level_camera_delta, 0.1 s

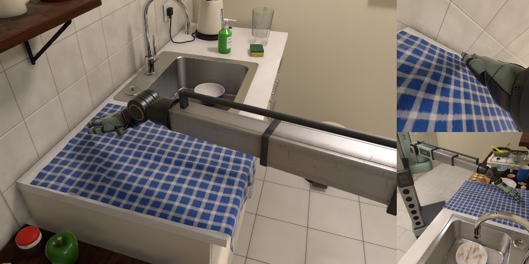R -267 628 785, -13 99 9, -81 -16 56, 29, tips 56 104 74, 27 143 96, 4 153 103, -18 145 97. Camera 1564, 0 60 80, 100 0 0

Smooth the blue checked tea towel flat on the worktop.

R503494496499500498499t500500500i500500500m500501498r500500500
